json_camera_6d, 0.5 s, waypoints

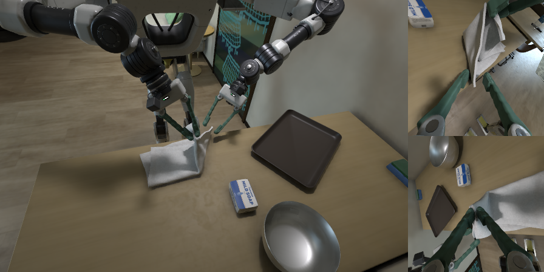R -32 -7 597, 49 75 45, -87 45 20, 6. L 29 -36 748, -58 82 4, -81 -58 10, 36. Camera 1429, 7 -68 -73
{"right": {"position": [-0.032, -0.007, 0.597], "rotation": [0.055, 0.486, -0.872, -0.869, 0.453, 0.198], "gripper": 0.006}, "left": {"position": [0.029, -0.036, 0.748], "rotation": [-0.109, -0.023, -0.994, -0.810, -0.577, 0.102], "gripper": 0.036}}

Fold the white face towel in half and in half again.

{"right": {"position": [-0.033, -0.007, 0.597], "rotation": [0.059, 0.485, -0.873, -0.871, 0.453, 0.193], "gripper": 0.007}, "left": {"position": [0.021, -0.022, 0.749], "rotation": [-0.100, -0.021, -0.995, -0.815, -0.571, 0.094], "gripper": 0.036}}
